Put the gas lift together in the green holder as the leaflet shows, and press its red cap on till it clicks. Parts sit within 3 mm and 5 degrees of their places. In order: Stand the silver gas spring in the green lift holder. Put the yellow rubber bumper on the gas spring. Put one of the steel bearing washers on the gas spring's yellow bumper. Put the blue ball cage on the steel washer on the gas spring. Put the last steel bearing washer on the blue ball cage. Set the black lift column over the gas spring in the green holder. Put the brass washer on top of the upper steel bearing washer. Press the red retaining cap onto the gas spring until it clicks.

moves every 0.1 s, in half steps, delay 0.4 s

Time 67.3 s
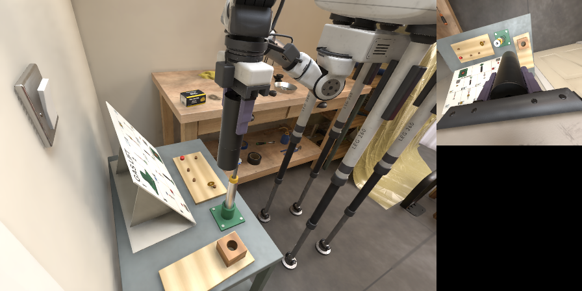C535 R511553344500600500545500411050e518518430

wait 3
R513498521
R525502541e503492546
R533514553
R531530549
R522550534
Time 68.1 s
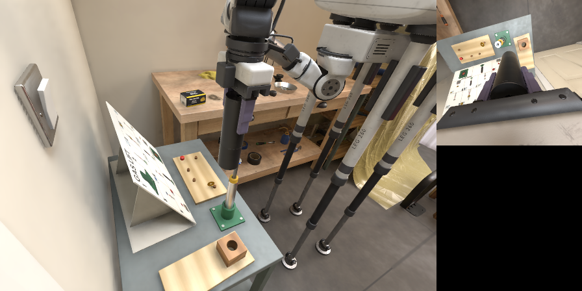C535 R512553345500600500545500410050e518518432

R512564519
R505572506
R503574501
R500574500
R500572500
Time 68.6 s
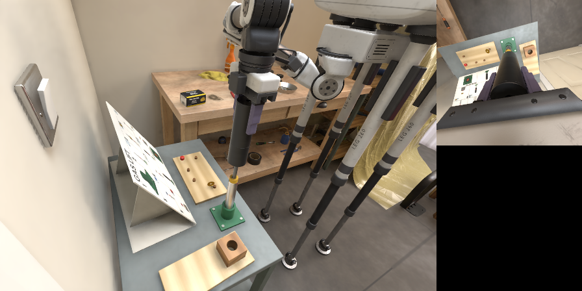C535 R518562355500600500545500410050e518520443

R501572502
R501572502
R500568500
R500558500
R501544502
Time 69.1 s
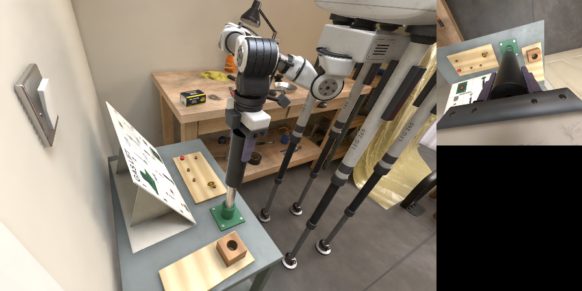C535 R519582356500600500545500410050e514529445

R501530502
R500520500
R500520500500500500516
R500512500
hold
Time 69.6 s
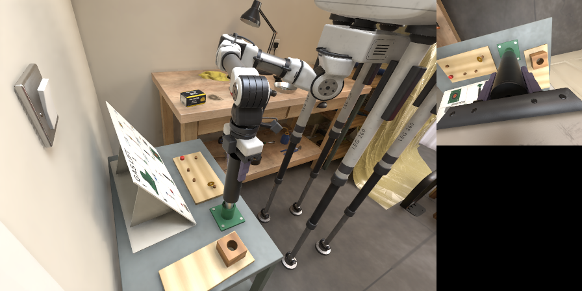C535 R519598356500600500545500411050e512537446

hold
hold
hold
R500470500
R500436500
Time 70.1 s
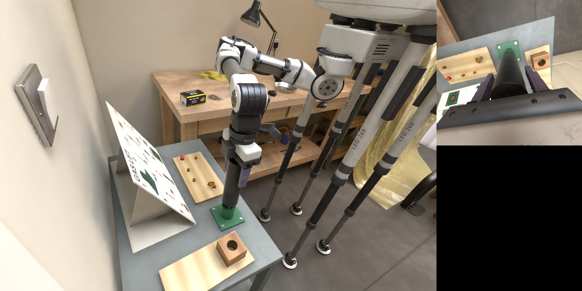C535 R519602356500600500545500410066e512539446

R501410502
R500404504500500500475
R488414521
R474434547502502499500
R461472569500510496500
R456506581499520494500
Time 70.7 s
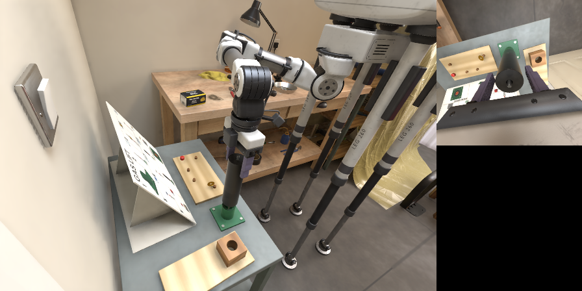C535 R519590356500600500545500410066e513534446

R460532576499528489500
R467544564501532488500
R475552548501534488500e510522546
R481554539501536488500
R486556530500536487500
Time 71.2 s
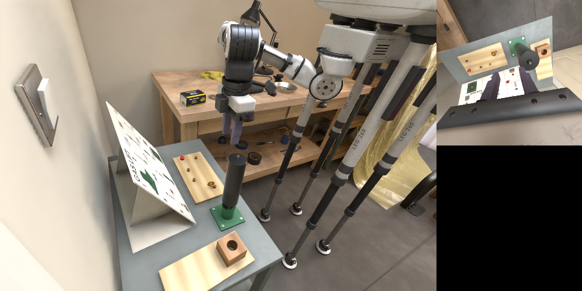C535 R512578369502600499538498407041e517530459

R488558524498534487500
R490560521499534489500
R493560517499534489500
R493562513498534487500
R494564510498534487500
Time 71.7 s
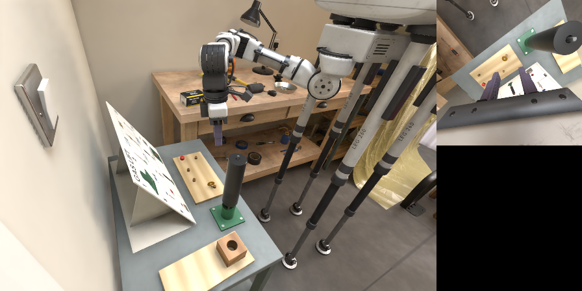C535 R505592383514599496504496400041e519539473

R496566509501534488500
R496570506501534488500
R498576505499534489500
R499582503499534489500
R501582502500528491500
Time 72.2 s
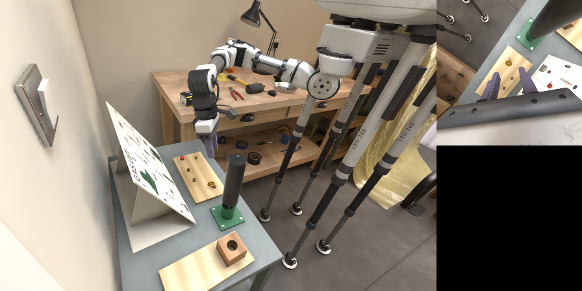C535 R503607386522597490475496403041e520547477

R500576500499520494500
R500560500498510496500
R500542500
R500522500
hold
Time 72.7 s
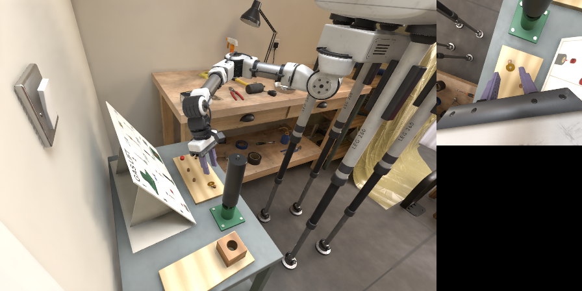C535 R503628387528594482447500415041e521559480

hold
hold
hold
hold
hold
R504512498500504500500
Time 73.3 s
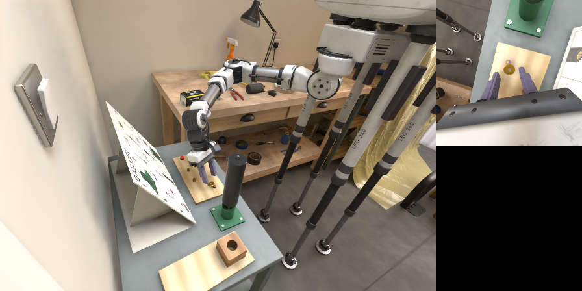C535 R503638387529594480443500418041e522565480

R507526496499508498500
R507528496
R507522496
R504512496
hold
R500500500500502500500
R501500502500502500460
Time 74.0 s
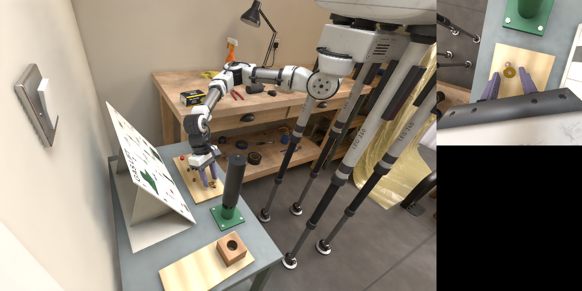C535 R504642387529593479440500420041e522567480

hold
hold
hold
hold
hold
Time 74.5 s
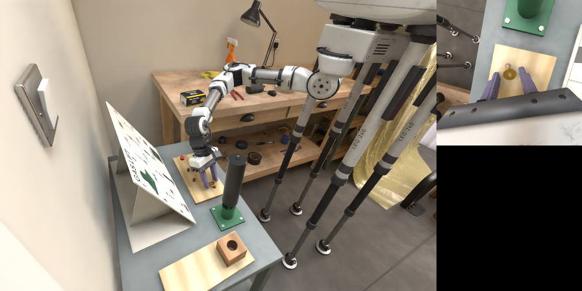C535 R505643386529593479440500420041e522568480

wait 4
R497502499
hold
R500502500
hold
hold
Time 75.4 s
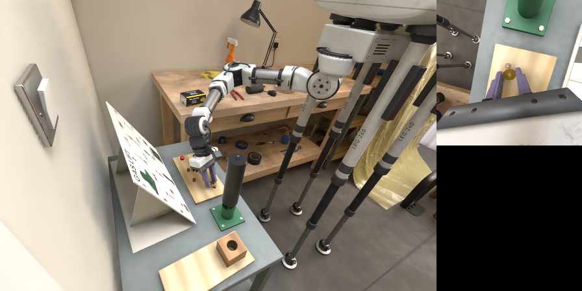C535 R505643386529593479440500420027e522568480

R500474500
R500444500500498500500
R499418498500488504500
R499408498500476509500
R501408497501470511500
R501416497501468511500
